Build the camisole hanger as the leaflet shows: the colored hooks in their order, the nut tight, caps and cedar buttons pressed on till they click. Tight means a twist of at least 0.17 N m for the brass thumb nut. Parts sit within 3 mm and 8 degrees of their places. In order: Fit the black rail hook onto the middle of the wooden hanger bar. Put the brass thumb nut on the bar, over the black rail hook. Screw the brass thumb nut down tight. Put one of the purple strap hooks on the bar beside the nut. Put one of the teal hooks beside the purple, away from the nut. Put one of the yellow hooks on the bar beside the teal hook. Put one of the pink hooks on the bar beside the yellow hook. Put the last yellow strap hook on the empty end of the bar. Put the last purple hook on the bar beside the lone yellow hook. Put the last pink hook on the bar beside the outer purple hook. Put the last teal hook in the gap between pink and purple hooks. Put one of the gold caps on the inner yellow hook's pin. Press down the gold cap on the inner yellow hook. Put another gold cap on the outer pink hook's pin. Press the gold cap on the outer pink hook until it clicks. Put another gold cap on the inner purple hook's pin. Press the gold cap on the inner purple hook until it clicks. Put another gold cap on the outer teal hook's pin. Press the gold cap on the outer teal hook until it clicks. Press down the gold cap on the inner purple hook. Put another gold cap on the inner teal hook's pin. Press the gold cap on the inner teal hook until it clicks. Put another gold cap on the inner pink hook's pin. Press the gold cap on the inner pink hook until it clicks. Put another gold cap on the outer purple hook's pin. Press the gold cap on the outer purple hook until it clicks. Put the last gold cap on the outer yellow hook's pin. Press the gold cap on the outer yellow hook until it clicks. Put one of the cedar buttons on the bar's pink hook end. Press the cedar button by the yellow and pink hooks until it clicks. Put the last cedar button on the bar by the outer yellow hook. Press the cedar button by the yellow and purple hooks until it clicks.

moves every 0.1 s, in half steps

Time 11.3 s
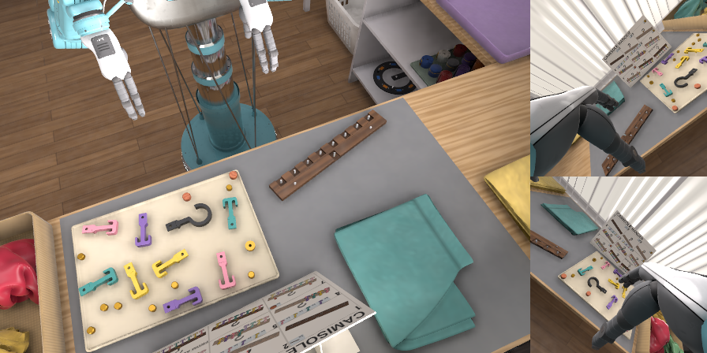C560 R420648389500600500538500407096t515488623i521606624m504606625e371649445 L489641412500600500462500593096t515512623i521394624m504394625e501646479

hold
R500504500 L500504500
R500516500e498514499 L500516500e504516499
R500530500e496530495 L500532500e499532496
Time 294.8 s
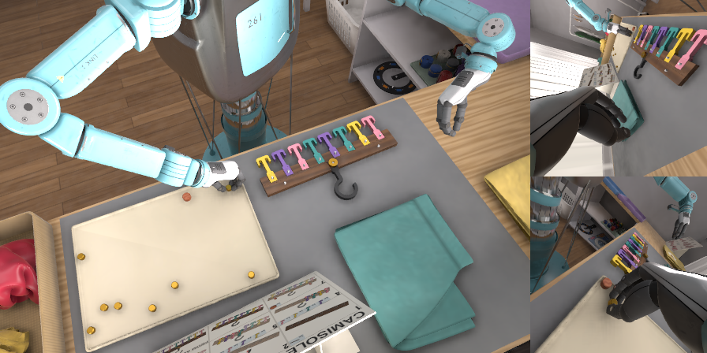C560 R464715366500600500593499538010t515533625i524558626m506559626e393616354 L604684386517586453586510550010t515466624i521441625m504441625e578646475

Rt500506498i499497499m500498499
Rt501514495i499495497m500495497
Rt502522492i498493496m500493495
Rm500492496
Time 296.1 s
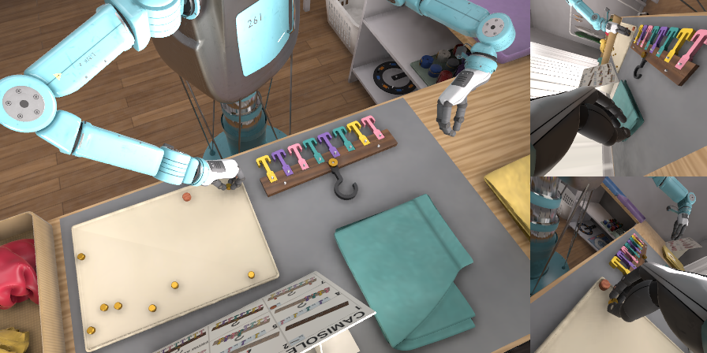C560 R464713366500600500593500538007t515536624i524558625m506558625e391616356 L604684386517586453586510550010t515466624i521441625m504441625e578646475

R502488499
hold
hold
R500496500
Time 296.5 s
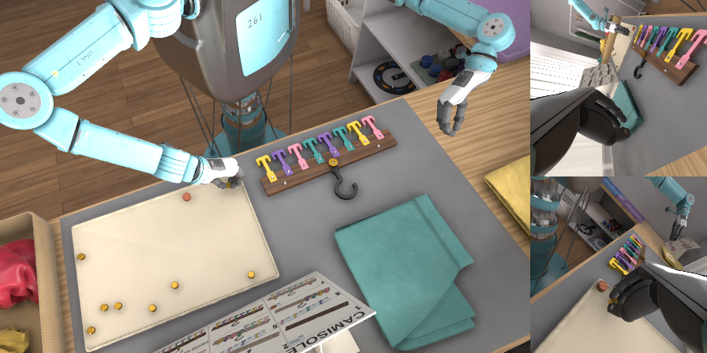C560 R464711366500600500593500538007t515536624i524558625m506558625e390615356 L604684386517586453586510550010t515466624i521441625m504441625e578646475

R500492500
R504490501
R507490502
R511490503
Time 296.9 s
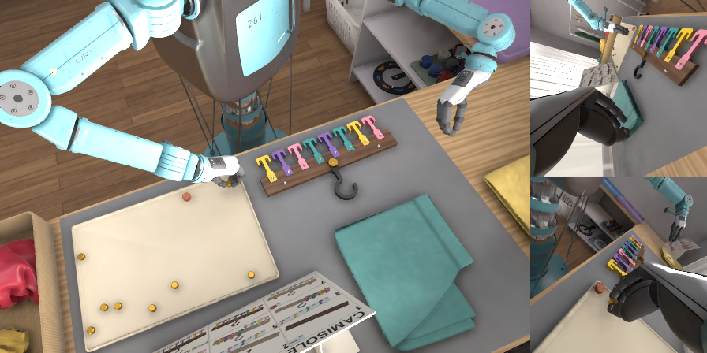C560 R465709366500600500593500538007t515536624i524558625m506558625e390615357 L604684386517586453586510550010t515466624i521441625m504441625e578646475

R514488506
R521486509
R527486509
R534486511
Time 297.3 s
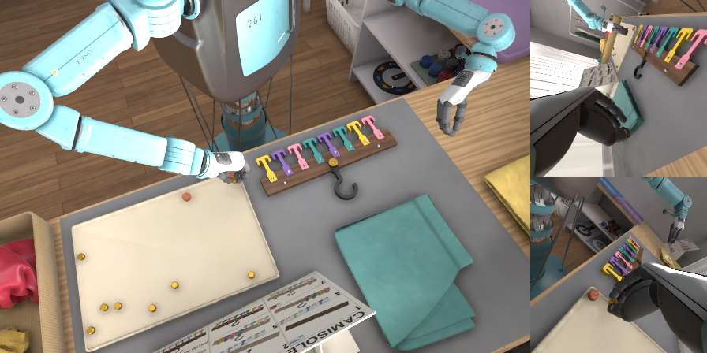C560 R469707368500600500593500538007t515536624i524558625m506558625e391615355 L604684386517586453586510550010t515466624i521441625m504441625e578646475

R542486515
R549486519
R556488524
R563490526
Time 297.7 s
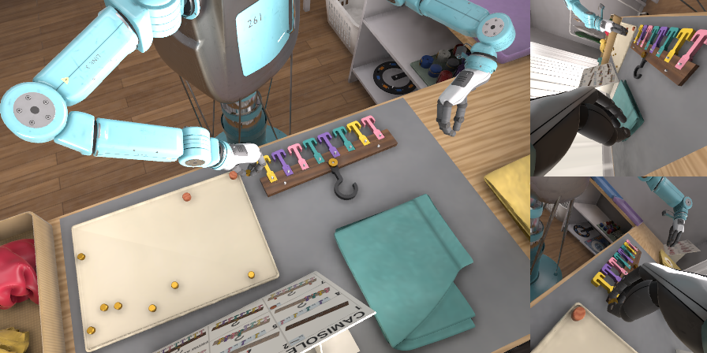C560 R480704372500600500593500538007t515536624i524558625m506558625e398618350 L604684386517586453586510550010t515466624i521441625m504441625e578646475

R570490526500502500500
R577490528500508500500
R581490529500518500500
R584492533500526500500
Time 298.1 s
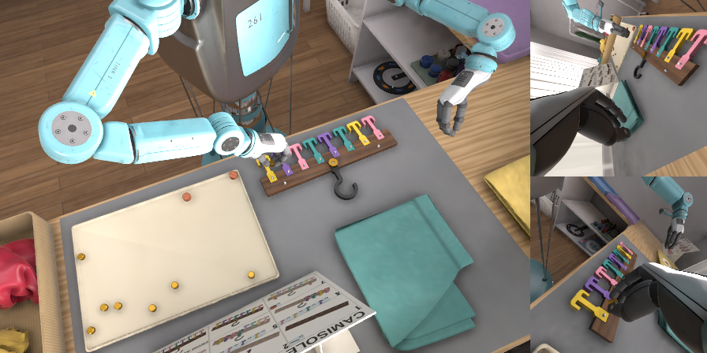C560 R496702378500600500595500532007t515536624i524558625m506558625e414623343 L604684386517586453586510550010t515466624i521441625m504441625e578646475

R588494533500534500500
R593496534499538498500e599548491
R593498534499540498500
R593500536499540498500
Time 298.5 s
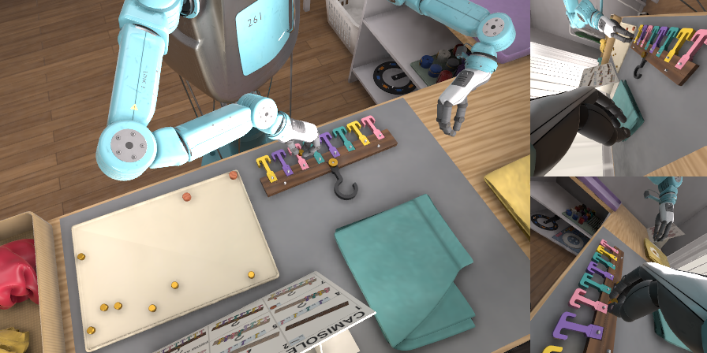C560 R515701385500600500600500507007t515536624i524558625m506558625e435633340 L604684385517586452586510550010t515466624i521441625m504441625e578646475

R591502535500540500500
R586504532500540500500
R581506531499540498500e600540538
R577508530499540498500t501517494
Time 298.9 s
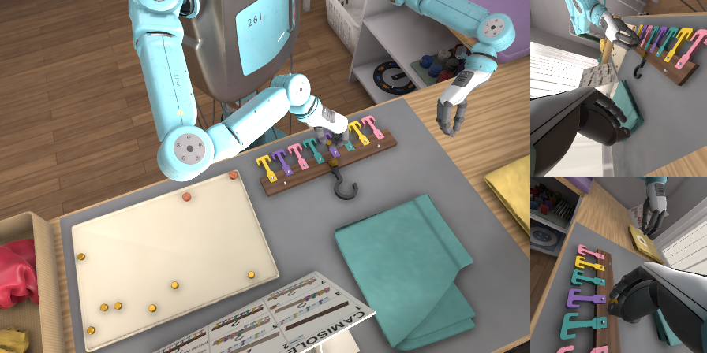C560 R534702392500600500597500477007t515536624i524558625m506558625e457644346 L604684386517586453586510550010t515466624i521441625m504441625e578646475

R572510528500538500500
R565510525500538500500
R558510523498538499500
R551512519499538498500
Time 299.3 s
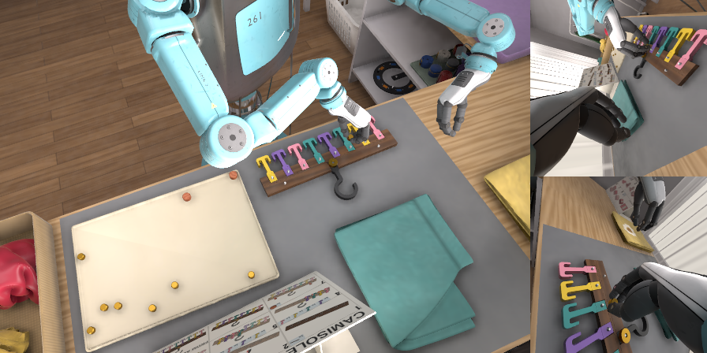C560 R549704397500600500587500450007t515537624i524558625m506558625e474651358 L604684386517586453586510550010t515466624i521441625m504441625e578646475

R544514517500538500500e556518553
R537516514500538500500
R530516512498538501500
R521514509500536500500
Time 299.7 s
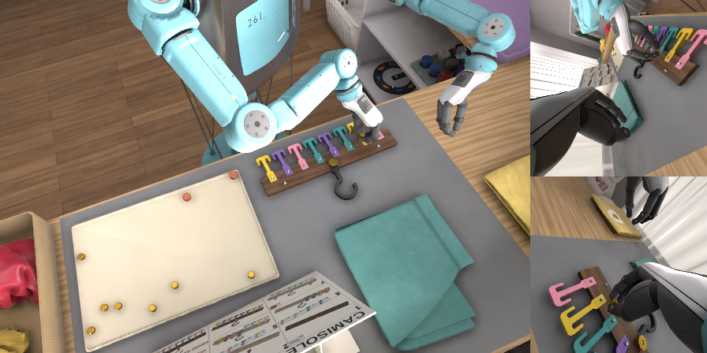C560 R557707400500600500569500428007t515537624i524558625m506558625e485655369 L604684386517586453586510550010t515466624i521441625m504441625e578646475

R517514508499532498500
R512514505499524498500
R509512502498516501500
R504512501498508501500
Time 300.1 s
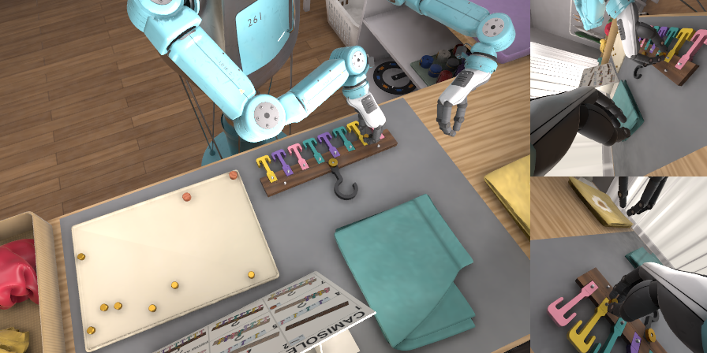C560 R560710401500600500554500416006t515537624i524558625m506558625e489657376 L604684386517586453586510550010t515466624i521441625m504441625e578646475

R502510501
hold
hold
hold
R501504498
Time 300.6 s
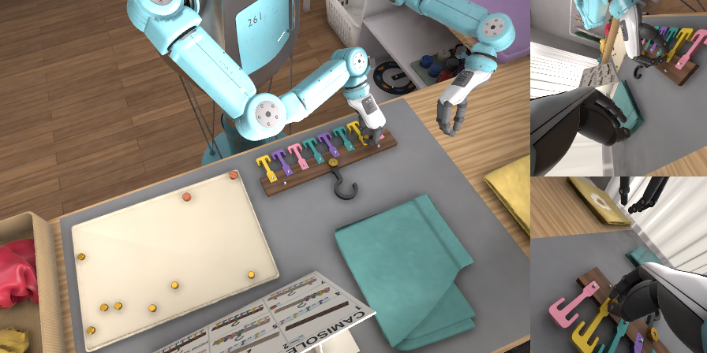C560 R560711401500600499554499416006t515537624i524558625m506558625e489658377 L604684386517586453586510550010t515466624i521441625m504441625e578646475

R501506498
R501506498
R502506499
R500506500
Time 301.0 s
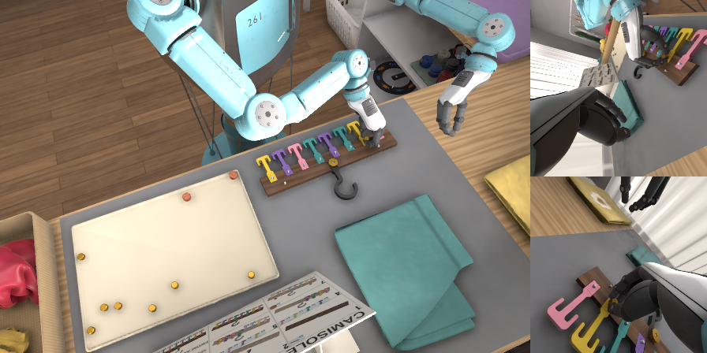C560 R561712401500600499553499416006t515537624i524558625m506558625e489658377 L604684386517586453586510550010t515466624i521441625m504441625e578646475

R500504500
Rt500516494i498490496
hold
hold
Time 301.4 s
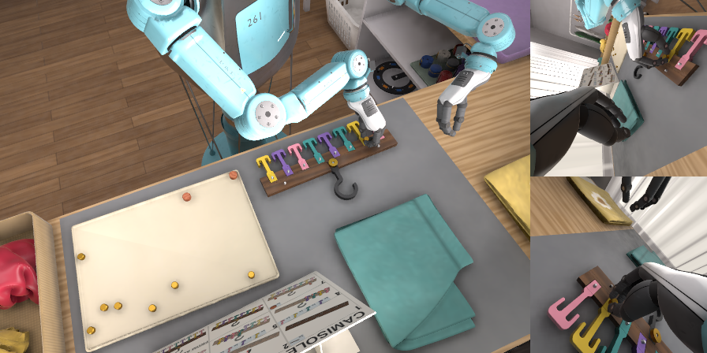C560 R561713401500600499554499416006t515536624i524557625m506558625e489658377 L604684386517586453586510550010t515466624i521441625m504441625e578646475

R499504498
R499506498
R500506500
R500504500
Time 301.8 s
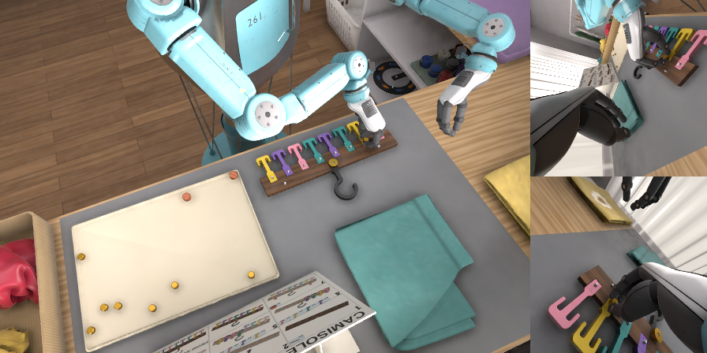C560 R561713401500600499554499416006t514536624i524557625m506558625e489658378 L604684386517586453586510550010t515466624i521441625m504441625e578646475

hold
R500504500
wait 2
R498506501
hold
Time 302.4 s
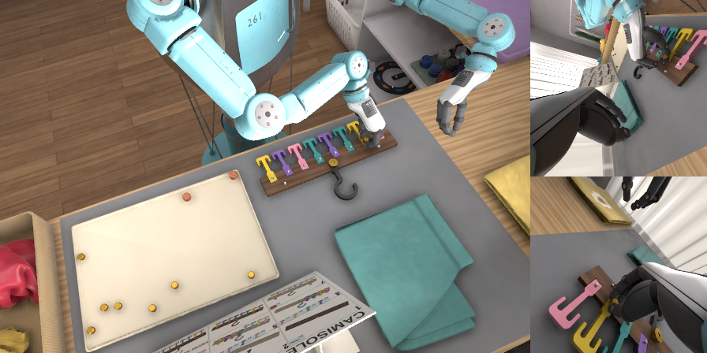C560 R561714401500600499554499416006t514536624i524556625m506558625e489658378 L604684386517586453586510550010t515466624i521441625m504441625e578646475

R498508501
R498510501
Rt502517494i498492497m500490495
hold
hold
